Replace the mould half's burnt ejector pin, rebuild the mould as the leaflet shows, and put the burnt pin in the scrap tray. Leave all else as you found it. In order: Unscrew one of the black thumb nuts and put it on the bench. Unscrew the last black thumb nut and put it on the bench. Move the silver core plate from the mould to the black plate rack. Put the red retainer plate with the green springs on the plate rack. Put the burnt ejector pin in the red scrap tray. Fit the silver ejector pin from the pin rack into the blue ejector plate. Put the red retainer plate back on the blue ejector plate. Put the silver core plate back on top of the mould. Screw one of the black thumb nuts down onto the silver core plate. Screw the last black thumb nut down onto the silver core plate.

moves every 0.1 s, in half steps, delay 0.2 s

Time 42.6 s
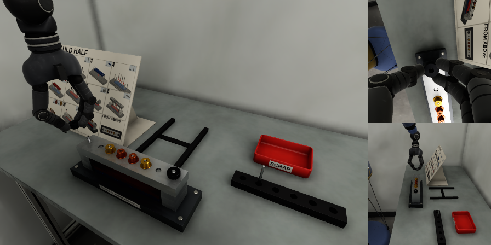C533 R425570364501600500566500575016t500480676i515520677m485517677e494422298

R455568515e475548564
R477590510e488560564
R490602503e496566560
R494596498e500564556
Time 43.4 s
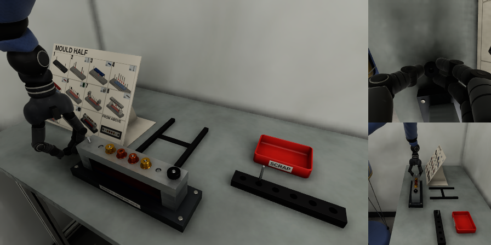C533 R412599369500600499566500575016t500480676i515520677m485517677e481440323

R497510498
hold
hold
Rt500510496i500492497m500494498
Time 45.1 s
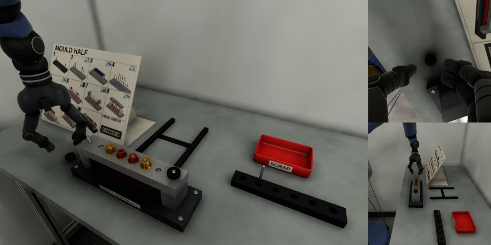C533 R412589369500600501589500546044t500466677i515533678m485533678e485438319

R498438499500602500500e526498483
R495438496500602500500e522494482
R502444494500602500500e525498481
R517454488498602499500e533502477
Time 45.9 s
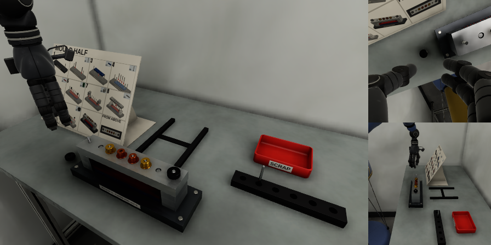C533 R418567366500600500551500414044t500466677i515533678m485533678e499437309

R576500461498606499500e575526450
R578498459498606499500e572522444
R578498459498608499500e568522439
R579496458498610499500e569524435
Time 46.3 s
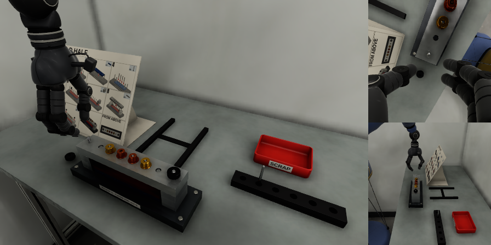C533 R435567358500600501475501403044t500466677i515533678m485533678e516442299

R579496458498612499500e567526431
R581498459498612499500e563526430
R581500462498612499500e562528427
R579496460498612499500e556526425
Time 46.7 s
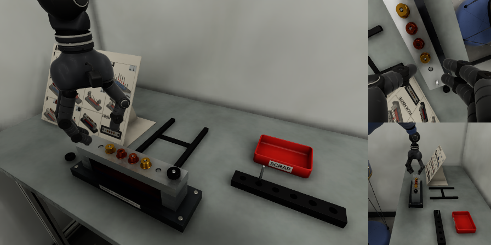C533 R452567349500600501412500452044t500466677i515533678m485533678e531447284

R580494459498612499500e555526421
R582496457500612497500e553528417
R580498456500610497500e550532417
R580500456498610499500e544534418
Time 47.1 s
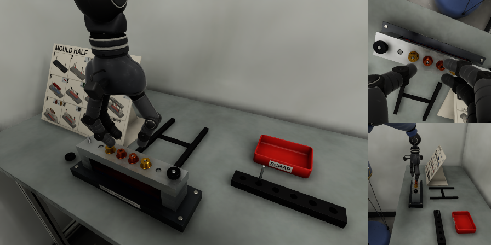C533 R470566341500600500405499532044t500466677i515533678m485533678e543452268

R574498461498602499500e530514422
R562500470498588499500e509480431
R546498477500568497500e502476446
R531496483500546497500e507496462
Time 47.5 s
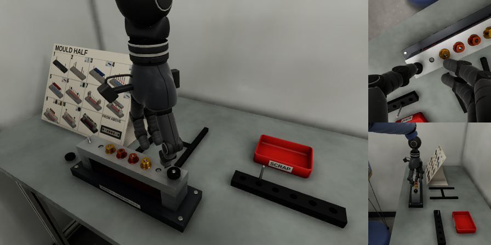C533 R487567332500600500455500589044t500466677i515533678m485533678e552457250

R517498491500526500500e509508476
R505498497500510500500e506508489
R498498499
hold
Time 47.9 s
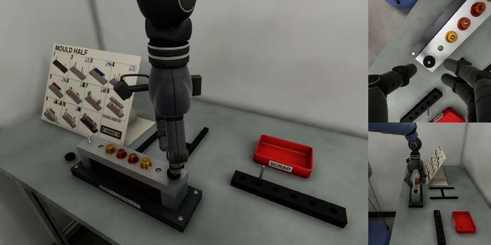C533 R494567329500600500484500599044t500466677i515533678m485533678e552455241

hold
hold
hold
hold
hold
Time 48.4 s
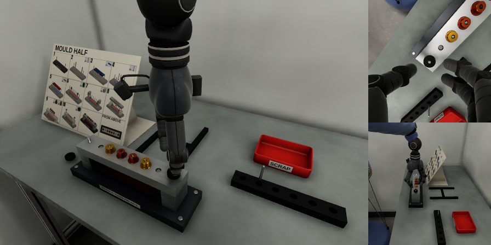C533 R494567329500600500483500599044t500466677i515533678m485533678e552455241

R494506501500512500500t500501500
R493516499500522500500t500505499i500497500m500497500
R493522499500530500500t500503500
R494524498501534498500t500504499
R495526496501534498500t500509498i500493499m500493499e506516505
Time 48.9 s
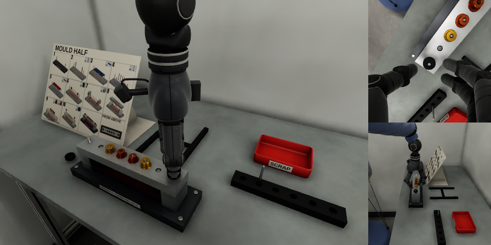C533 R493570329500600500494500600041t500468676i515532678m485532678e553456242

R495524496500534500500t500499500i500499500m500499500e508516503
R496520499500530500500t500497501e508516503
R496518499500524500500i500503501e508518503
R497510498e506512499
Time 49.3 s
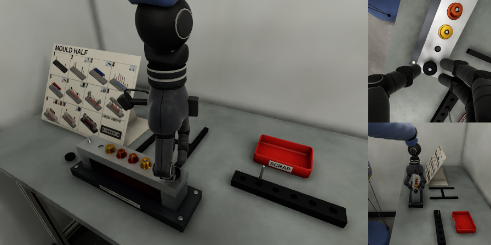C533 R493575329500600500519500598032t500472675i515527677m485527677e553459245

Rt500503500i500497500m500497500
Rt500512500i500488500m500489500
R497498498500498500500
Rt500512500i500488500m500489500
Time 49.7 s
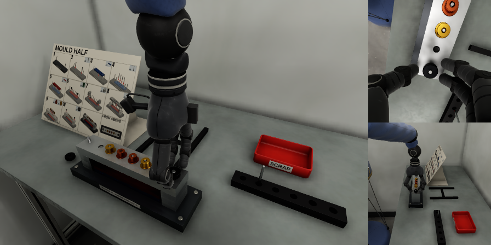C533 R493577328500600500527500596034t500471676i515528678m485527678e554460245

Rt500501499i500499499m500499499
R497498500t500506497i500498498m500495498
Rt500511494i500494496m500491495
Rt500508496i500496498m500493497
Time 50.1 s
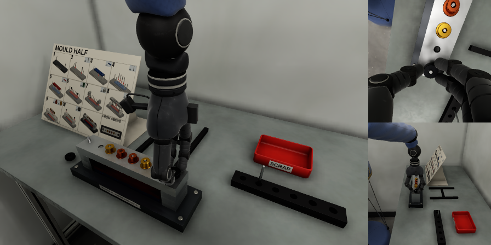C533 R493577328500600500526500597019t500478677i515518678m485521678e554460245

Rt500508497
R497496500501478498500i500498499
R498496499500442500500
R500496500500416500500t500509497m500493498e501498493
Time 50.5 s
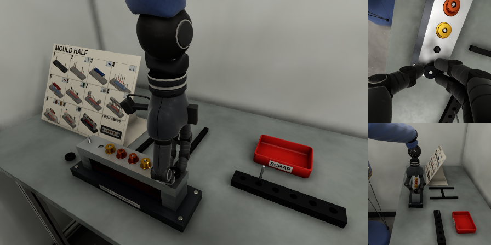C533 R493578328500600500524500597017t500479676i515517676m485521677e554460245

R500496500500404500500t500510496i500496499m500492497
R499496502500400500500t500512495i500495498m500491497e499496494
R500496503500402500500
R500496503501404498500t500513495m500490497e498496496
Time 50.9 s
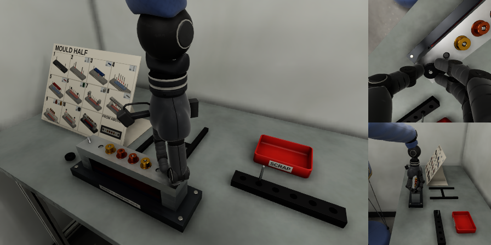C533 R493578328500600500464500593017t500479676i515517676m485520677e554460245

R499496504501404498500i500495499
R499496504500402500500e498496499
R498498506500402500500
R498496506500402500500e497494500
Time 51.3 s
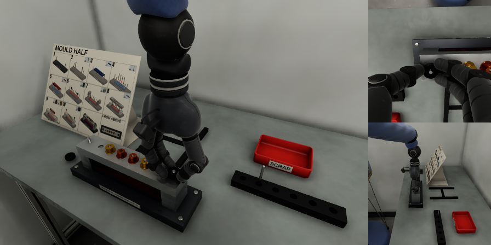C533 R493578328500600500412500547016t500479676i515517676m485520677e553458245

R495496506500400500500
R495496506501400498500e496492499
R495496506501400498500e496494499
R493496505500400500500e497496500
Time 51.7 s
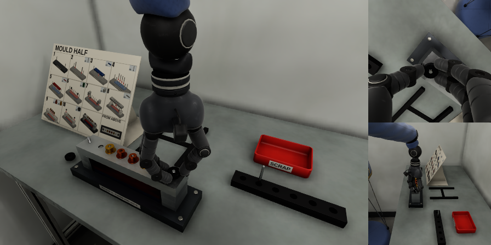C533 R494578329500600500403500476016t500479676i515517677m485520677e553457245

R492496507500402500500e500498500
R491496505500402500500e500496500
R489496504502400501500e497494498
R490496503502400501500e498496496
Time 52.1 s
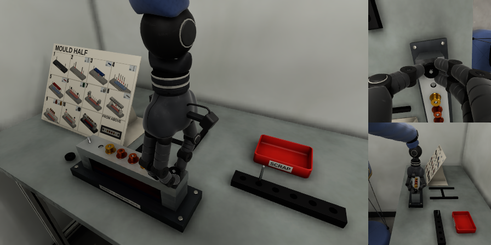C533 R494578329500600500443500418016t500480675i515517677m485520677e551455246

R489496501500400500500e498498499
R489498501500400500500e500498500
R490498500500400500500e500496497
R488496499502402501500e499496494
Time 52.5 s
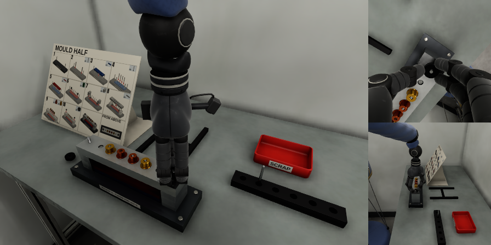C533 R493578329500600500512500401016t500480675i515518677m485520677e550453246

R490496497502402501500e499500494
R492498497500400500500e499498494
R492498497500400500500t500510496i500492497m500488496e499498494
R492498497500400500500e501498493
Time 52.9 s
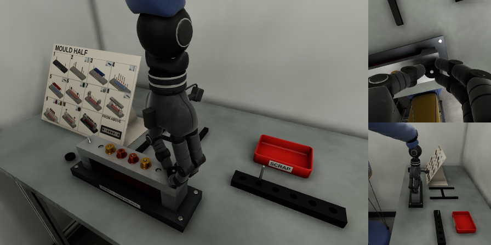C533 R493578329500600500575500434016t500481675i515518677m485521677e549451246

R494498495499400502500e502498494
R495498496499402502500e502498494
R495498496500402500500i500493498
R498494496500424500500t500505498i500497499m500495498
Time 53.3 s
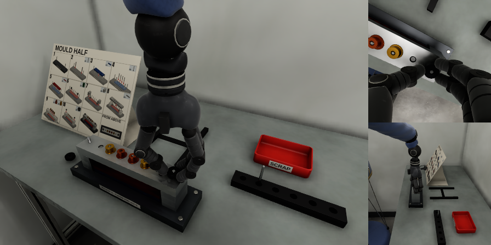C533 R492578329500600500600500501016t500481675i515518677m485521677e548449246

R500492497500462500500t500500499i500501500m500501500e510514490
R498492499t500499500i500502500m500502500e512518491
R498492499500498500500t500498500i500503500m500503500
Rt500497500i500504500m500504500
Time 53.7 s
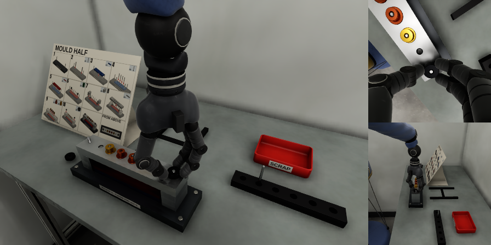C533 R493577329500600500590500544019t500479676i515519677m485522678e548449245

Rt500492500i500508500m500507500
Rt500492501i500508501
hold
R497498500500508500500
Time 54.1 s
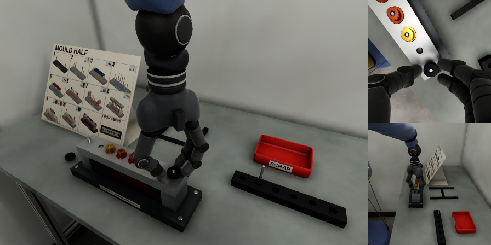C533 R493577328500600500590500544030t500473676i515525677m485527678e549450245

R497498500500542500500i500502500
R497498500500578500500t500499500e507510498
R496498502500594500500i500501500
R496498502500598500500e506510499
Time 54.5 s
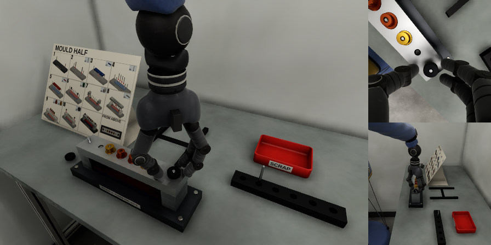C533 R493577329500600500597500525037t500470677i515529678m485530678e549451245

R496498502500598500500
R499496502501598498500
R500498500501598498500e508512496
R500498500500600500500
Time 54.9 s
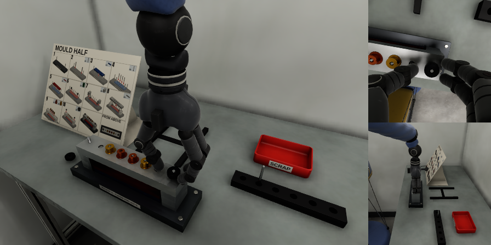C533 R492577329500600500589500455038t500469677i515530678m485530678e550452246

R497498500500600500500e507510498
R497498500500598500500
R500496500500598500500e507510495
R500496500500598500500
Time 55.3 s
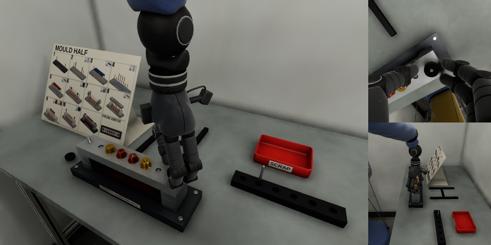C533 R493577329500600500536500407038t500469677i515530678m485530678e551454246

R500496500500598500500e507512495
R498498499500598500500
R498498499501600498500e508512496
R500498497501600498500
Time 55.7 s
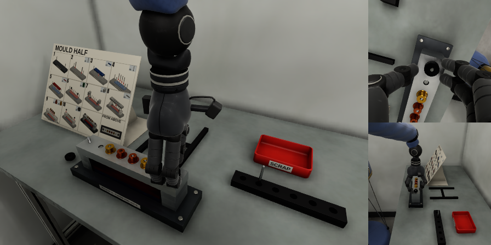C533 R493577330500600500465500406038t500469677i515530678m485530678e552456245

R498498499500598500500e507510495
R497498498500598500500
R497496498500598500500e507510495
R498498496500598500500
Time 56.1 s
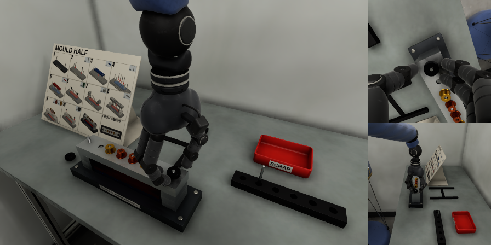C533 R494577330500600501412501453038t500469677i515530678m485530678e553457245

R498498496500598500500e507510495
R495498496500598500500
R494496498500598500500e507510495
R494496498500598500500
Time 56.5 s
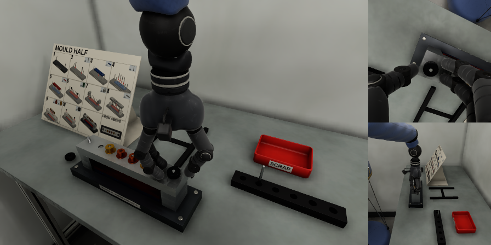C533 R494577329501600500403501524038t500469677i515530678m485530678e554459245

R497498498500596500500e507510495
R497498498500594500500
R497496498500594500500e507512495
R494498498500594500500e507510495
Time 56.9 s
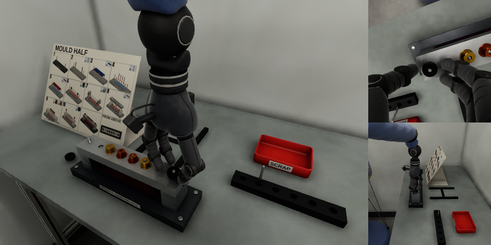C533 R493577329501600500442500582038t500469677i515530678m485530678e554460245

R493498499500594500500
R494498501500588500500t500504500i500496500m500497500e505510497
R497500500500558500500t500512500i500489500m500489500
R500502497500524500500t500512500i500489500
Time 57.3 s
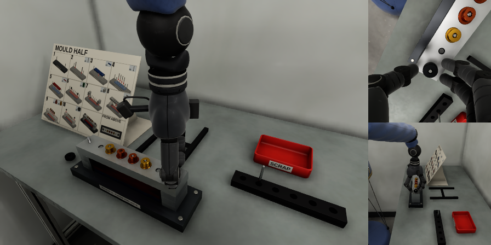C533 R493577328500600499508500600038t500469677i515530678m485530678e555462245

Rt500512500i500488500m500489500
Rt500501499i500501500m500501500
R497498500501500498500t500505497i500498498m500498498
Rt500510495i500494497m500494497
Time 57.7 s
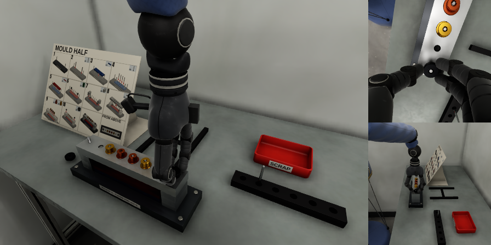C533 R493577328500600499526501597018t500479678i515519679m485520678e555462245

Rt500513494i500491496m500491496
R497496500500494500500i500493497m500492497
R499496502500460500500t500514495i500492497m500491497
R500496500500426500500e502498494
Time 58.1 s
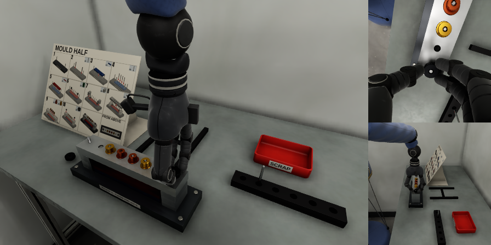C533 R493578328501600500526500597017t500480676i515519677m485520677e555462245

R500496500500408500500
R500498503500404500500e499496494
R500498503500402500500
R500496503500402500500e501500496
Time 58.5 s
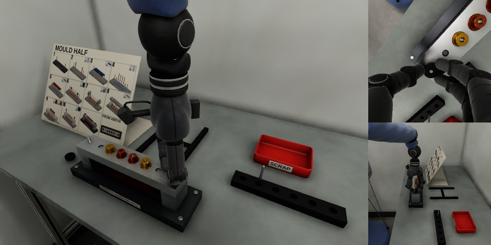C533 R493578328500600500474500596016t500480676i515519677m485520677e555462245

R500498503500400500500e501496496
R499496504501400498500
R499496504501400498500e498494496
R498496503500400500500
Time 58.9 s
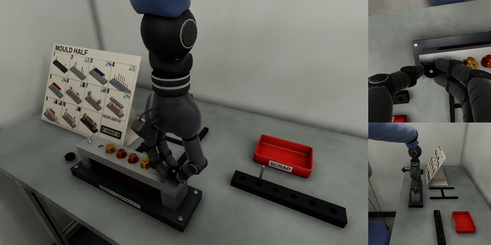C533 R494578328500600500417500555016t500480676i515519677m485519677e554460245

R496496505500400500500
R496496505500400500500e498496499
R495496503500400500500
R495496503501400498500e497494500
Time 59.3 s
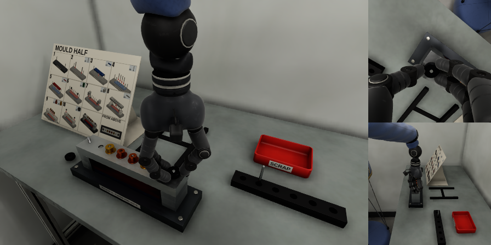C533 R494578329500600500401500486016t500480676i515519677m485520677e554459245

R495496503501400498500
R493496502500400500500e498496499
R494498501500400500500
R494498501500400500500e497494498
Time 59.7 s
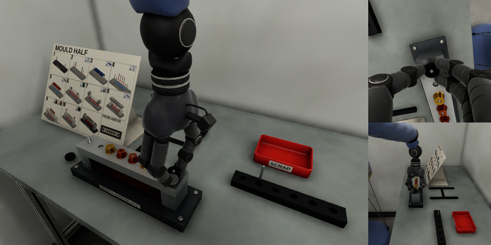C533 R494577329500600500435500424016t500480676i515519677m485520677e553457245

R494498501500400500500
R494498501500400500500e498496499
R496498499500400500500
R494498498500402500500e498494496
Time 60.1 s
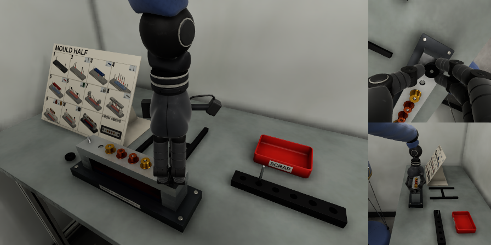C533 R493577329500600500503500400016t500481676i515519677m485520677e552455246

R494498498500402500500
R497498498501400498500e499496494
R497498498500400500500
R497498498500402500500e499496494
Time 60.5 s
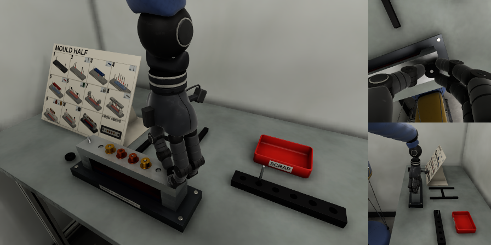C533 R493577329500600500569500428016t500481676i515519677m485520677e550454246

R498500499500402500500
R498498499500402500500e499496494
R498498499500400500500
R500498500500410500500t500508497i500494498m500493498e499496494
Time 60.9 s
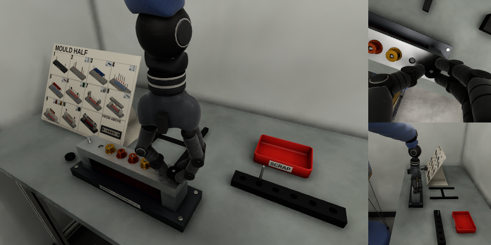C533 R493577329500600500600500492016t500481676i515519677m485520677e550452246

R500496500500444500500t500503499i500498499m500498499
R500494500500478500500t500499500i500501500m500501500
R500494500500494500500t500499500i500503500m500503500
Rt500498499i500504500m500504500
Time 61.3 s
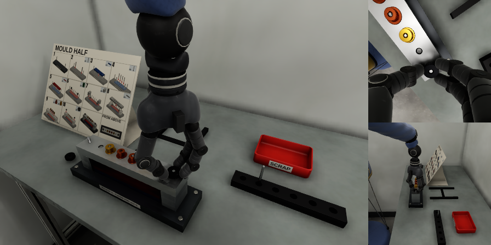C533 R493577328500600500591500542017t500479676i515519677m485520677e549450245

Rt500496499i500505500m500505500
Rt500492500i500507501m500506501
Rt500492500i500506501m500505501
R497498500500502500500t500495501i500505501m500504501
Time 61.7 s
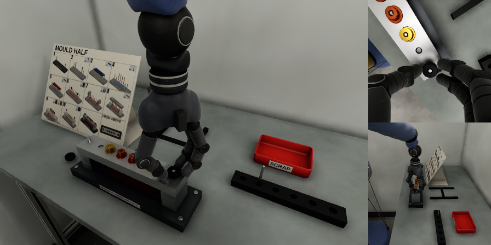C533 R493577329500600499590500544026t500475676i515523677m485524677e549450245

R497498500500530500500
R496496502501568498500e507508498
R496496502501592498500m500501500
R496498499500598500500e507510498
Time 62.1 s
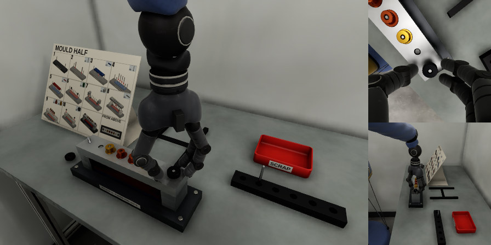C533 R493577329500600500595500530038t500468677i515529678m485529678e549451245

R497498500500598500500
R499496502500598500500e508512496
R499498502500600500500
R499498502500600500500e508512496
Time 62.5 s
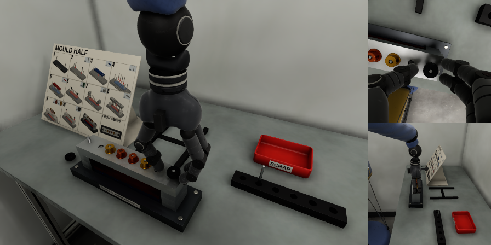C533 R493577329500600500592500460038t500468677i515529678m485529678e550452245

R500498500500598500500
R498496499500598500500e507510495
R498498499500598500500
R498496499501598498500e505510497
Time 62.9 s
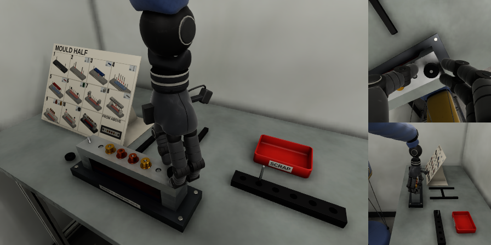C533 R493577329499600500542500409038t500468677i515529678m485529678e551454245

R498498499500598500500
R498496499500600500500e505512497
R500498500500600500500
R498498499500598500500e505510497
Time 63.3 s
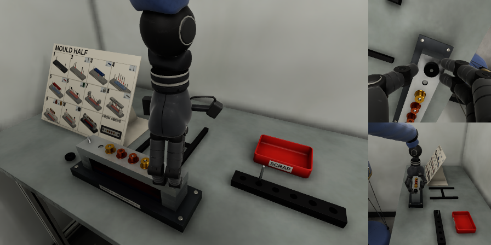C533 R493577329500600501471500404038t500468677i515529678m485529678e552456245

R498498499500598500500
R497496498500598500500
R498498496500598500500e505512497
R498498496500598500500
